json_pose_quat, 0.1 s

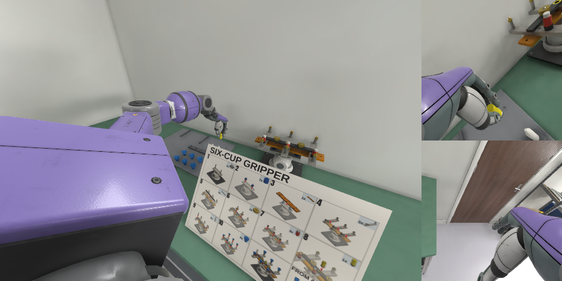R 380 -438 475, 0 0 -100, 98 -18 0, 96, tips 15 -12 123, 21 106 124, 4 106 125, -13 107 122. L 482 658 141, 2 1 -100, -97 -24 -2, 8, tips 15 -35 124, 24 -56 125, 6 -59 125, -10 -43 56. Base. Head 63 32. Camera 127 80 516, 39 76 -52, 89 -45 0
{"right": {"position": [0.380, -0.438, 0.475], "rotation": [0.000, 0.767, 0.642, -0.001], "gripper": 0.096, "thumb": [0.015, -0.012, 0.123], "index": [0.021, 0.106, 0.124], "middle": [0.004, 0.106, 0.125], "ring": [-0.013, 0.107, 0.122]}, "left": {"position": [0.482, 0.658, 0.141], "rotation": [0.009, -0.786, 0.618, -0.006], "gripper": 0.008, "thumb": [0.015, -0.035, 0.124], "index": [0.024, -0.056, 0.125], "middle": [0.006, -0.059, 0.125], "ring": [-0.010, -0.043, 0.056]}, "base": [0.000, 0.000, 0.000], "head": [1.101, 0.550]}

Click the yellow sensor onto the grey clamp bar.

{"left": {"position": [0.531, 0.633, 0.155], "rotation": [0.009, -0.789, 0.614, -0.002], "gripper": 0.000, "thumb": [0.016, -0.048, 0.119], "index": [0.022, -0.049, 0.123], "middle": [0.006, -0.052, 0.122], "ring": [-0.010, -0.042, 0.056]}, "head": [1.099, 0.550]}
